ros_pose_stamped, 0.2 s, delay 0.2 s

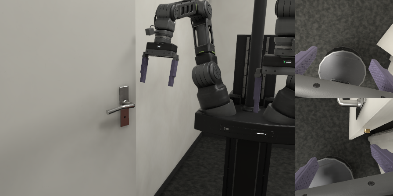R 355 -326 1088, 23 -5 -97, -10 -99 3, 110. L 530 102 1069, 0 0 -100, 0 -100 0, 110. Camera 1310 65 1264, -89 -40 -23, -41 91 0
right_pose: {position: {x: 0.3548, y: -0.3261, z: 1.0880}, orientation: {x: 0.991, y: -0.050, z: 0.119, w: 0.021}}
right_gripper: {position: 0.1100}
left_pose: {position: {x: 0.5303, y: 0.1021, z: 1.0689}, orientation: {x: 1.000, y: 0.000, z: -0.001, w: 0.000}}
left_gripper: {position: 0.1100}

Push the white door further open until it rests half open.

right_pose: {position: {x: 0.3557, y: -0.3563, z: 1.1090}, orientation: {x: 0.964, y: -0.101, z: 0.243, w: 0.043}}
left_pose: {position: {x: 0.5307, y: 0.1503, z: 1.0697}, orientation: {x: 1.000, y: 0.000, z: 0.000, w: 0.000}}
